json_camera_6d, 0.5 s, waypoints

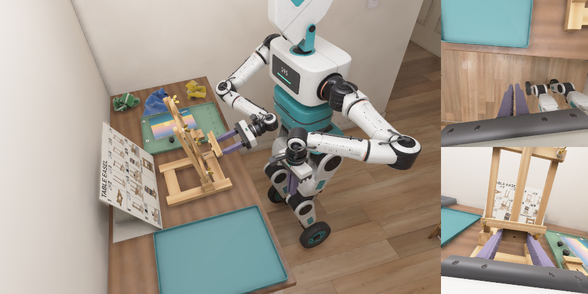R -20 8 1315, -90 44 1, -32 -67 67, 63. L 266 162 1154, 9 72 69, -45 -59 67, 6. Base. Camera 1042, -9 -72 -69
{"right": {"position": [-0.020, 0.008, 1.315], "rotation": [-0.301, -0.603, -0.739, -0.317, -0.667, 0.674], "gripper": 0.063}, "left": {"position": [0.266, 0.162, 1.154], "rotation": [-0.888, 0.369, -0.276, -0.452, -0.587, 0.672], "gripper": 0.006}, "base": [0.000, 0.000, 0.000]}

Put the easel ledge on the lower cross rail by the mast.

{"right": {"position": [-0.034, 0.020, 1.310], "rotation": [-0.295, -0.642, -0.708, -0.301, -0.640, 0.707], "gripper": 0.057}, "left": {"position": [0.266, 0.162, 1.154], "rotation": [-0.888, 0.369, -0.276, -0.452, -0.587, 0.671], "gripper": 0.008}, "base": [0.000, 0.000, 0.001]}
